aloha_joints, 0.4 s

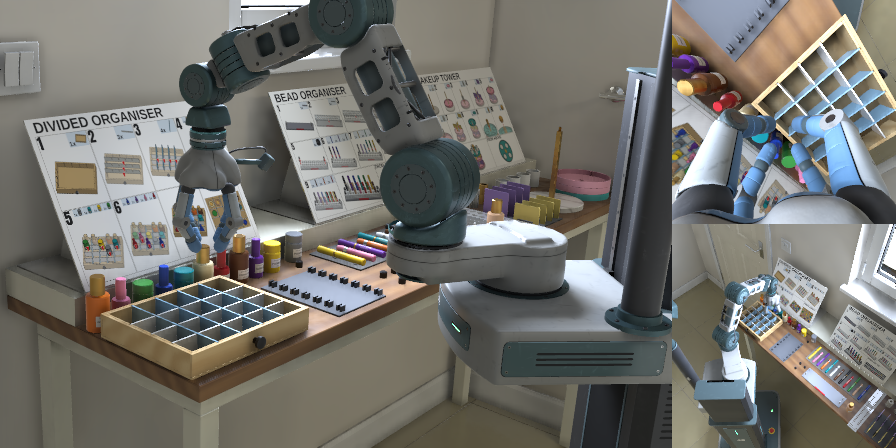R joints -16 53 25 99 0 56 -85, 535 -204 131, 0 0 -100, 68 73 0, 36, tips 0 -28 157, 27 0 157, 0 28 157, -27 0 157. Torso joints 589. Base. Camera 512 1222 589, -13 -95 -29, -99 12 5
[-0.271, 0.933, 0.438, 1.725, 0.008, 0.981, -1.492, 0.23, 0.000, -0.028, 0.157, 0.027, 0.000, 0.157, 0.000, 0.028, 0.157, -0.027, 0.000, 0.157, 0.589, 0.000, 0.000, 0.000]

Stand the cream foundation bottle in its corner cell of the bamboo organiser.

[-0.243, 0.954, 0.499, 1.626, 0.007, 1.019, -1.231, 0.23, 0.000, -0.028, 0.157, 0.028, 0.000, 0.157, 0.000, 0.028, 0.157, -0.027, 0.000, 0.157, 0.588, 0.000, 0.000, 0.000]
